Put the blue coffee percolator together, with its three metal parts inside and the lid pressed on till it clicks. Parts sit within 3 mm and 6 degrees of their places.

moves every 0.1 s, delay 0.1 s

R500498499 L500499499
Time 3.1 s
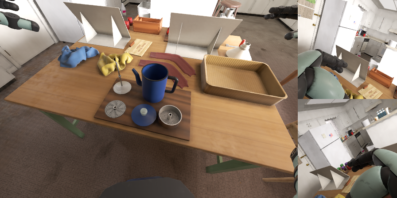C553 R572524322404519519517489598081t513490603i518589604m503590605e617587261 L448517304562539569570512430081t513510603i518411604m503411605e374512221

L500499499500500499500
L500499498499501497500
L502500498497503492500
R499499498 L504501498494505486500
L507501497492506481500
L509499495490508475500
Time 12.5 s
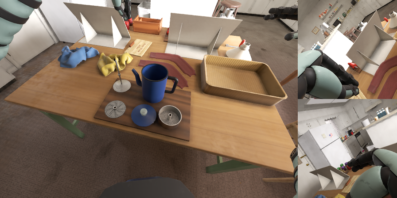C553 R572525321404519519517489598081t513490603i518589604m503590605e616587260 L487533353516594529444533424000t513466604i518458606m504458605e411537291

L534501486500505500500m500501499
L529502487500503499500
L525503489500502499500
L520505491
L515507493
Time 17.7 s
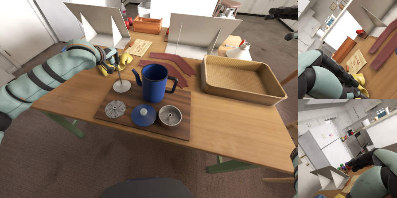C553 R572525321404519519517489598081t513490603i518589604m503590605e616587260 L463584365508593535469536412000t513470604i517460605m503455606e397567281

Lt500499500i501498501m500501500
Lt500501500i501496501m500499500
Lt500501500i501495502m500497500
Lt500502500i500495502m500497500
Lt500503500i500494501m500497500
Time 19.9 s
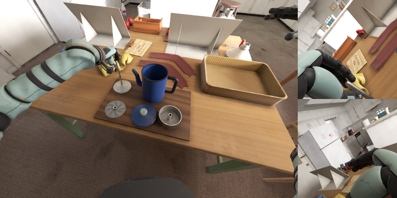C553 R572525321404519519517489598081t513490603i518589604m503590605e617587260 L462583364508593536469536412015t513475605i518447605m503447605e396567280

hold
hold
Lt500495500i500504500m500504500
hold
Lt500495500i500504500m500504500
Lt499495500i500504500m500505500
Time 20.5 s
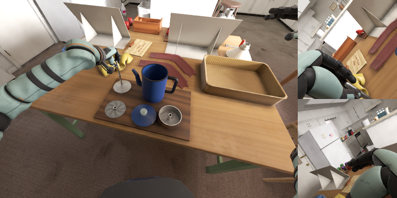C553 R572525321404519519517489598081t513490603i518589604m503590605e616587260 L463583364508593536469536412009t513471605i518450605m503450605e396567281

Lt499495500i500504500
Lt500495500i500505500m500505500
Lt500500499i500505500m501500500
Lt500497499i500501500m501501500
Lt500494498i500501499m501502499
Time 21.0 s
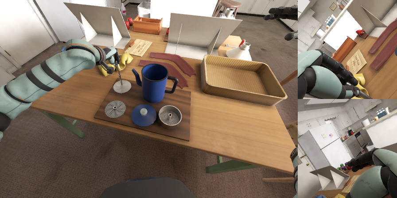C553 R572525321404519519517489598081t513490603i518589604m503590605e616587260 L462583364508593536469536412002t513468605i518455606m504452606e396567281

hold
Li500502499
hold
Lm500503498
hold
hold
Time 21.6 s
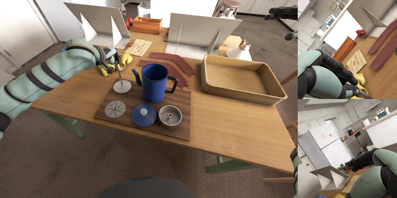C553 R572525321404519519517489598081t513490603i518589604m503590605e616587260 L463583364508593535469536412000t513466605i518455605m504452606e396567281

L499496499
L499493499
L499490499
L500488498
L500488498
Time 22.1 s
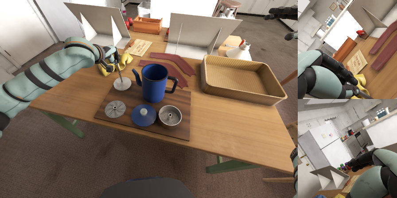C553 R572525321404519519517489598081t513490603i518589604m503590605e617587260 L462581364508593536469536412000t513466605i518455605m504453605e396565281

L499490499
hold
L499497499
hold
hold
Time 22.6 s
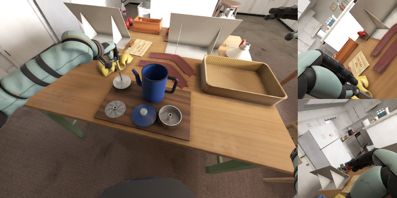C553 R572525321404519519517489598081t513490603i518589604m503590605e616587260 L462578364508593535469536412000t513466605i518455605m504453605e396564281

L499490499
L500480499
L501469501500501500500
L502460504499502500500
L501454504499504500500
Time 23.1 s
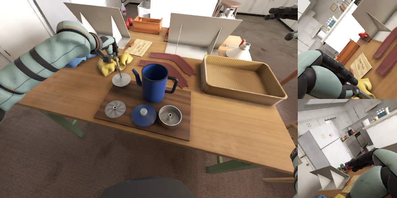C553 R572524321404519519517489598081t513490603i518589604m503590605e617587260 L463568365508593535469536412000t513466605i518455605m504453605e398557284

L501451503500506500500
L500451501500507500500
L500454498500507500500
L504461496500506500500
L510466493500505500500
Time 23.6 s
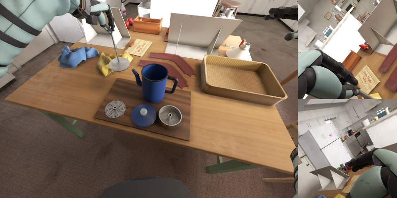C553 R572525321404519519517489598081t513490603i518589604m503590605e616587260 L464543366512594533458535416000t513466605i518455605m504453605e402543287

L519472489500505500500
L526479486500506500500
L534487482499507500500
L540492479499507500500
L541496479500507500500
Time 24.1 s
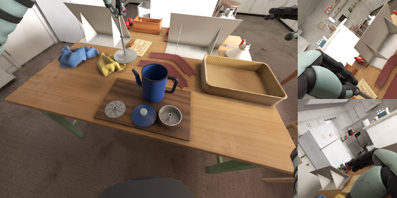C553 R572525321404519519517489598081t513490603i518589604m503590605e616587260 L478532359515594530449534421000t513466605i518455605m504453605e410536290

L538500480500506500500
L533500482500505500500
L530501484499505500500
L526502486499504500500
L522503487
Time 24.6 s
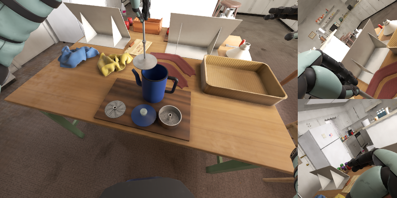C553 R575526319404519520518489598081t513490603i518589604m503590605e619588258 L502534348517595528440532427000t513466605i518455605m504453605e421536292

L517505489500501499500
L512507492
L507507495
L502506497
L500503498
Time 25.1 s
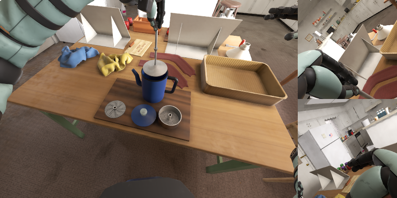C553 R575526319404519520518489598081t513490603i518589604m503590605e619588258 L509538344518594527440533427000t513466605i518455605m504453605e424538293

hold
hold
L499499499
L500500499
L500501499
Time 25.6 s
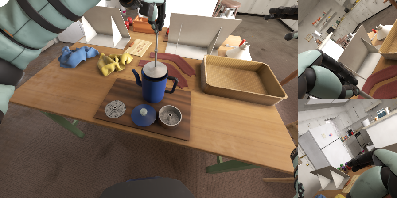C553 R575526319404519520518489598081t513490603i518589604m503590605e619588258 L509539344519594527439533427000t513466605i518455605m504453605e424538293

L500501500t501496499m500503499
L500502500
L500502500
L500501500
L500500499
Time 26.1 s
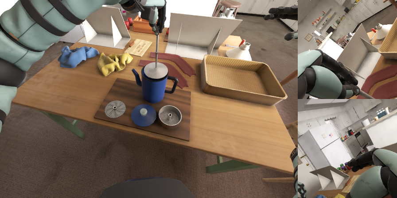C553 R575526319404519520518489598081t513490603i518589604m503590605e619588258 L510541345518594527439533427000t514467605i518455605m503453605e425539294

hold
hold
hold
hold
L498498499
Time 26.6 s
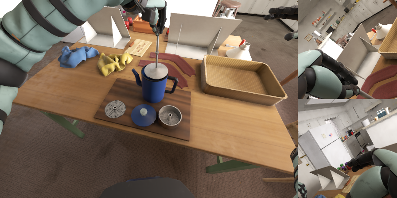C553 R575526319404519520518489598081t513490603i518589604m503590605e619588258 L510541345519594527439533427000t514467605i518455605m503453605e425539294

L498499500
L498499500
L498499499
L498498499
L498498499
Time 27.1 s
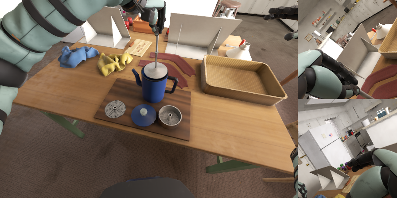C553 R575526319404519520518489598081t513490603i518589604m503590605e619588258 L510542346519594527439533427000t514467605i518455605m503453605e424539294

hold
hold
L499500499
L498501499
L497504498
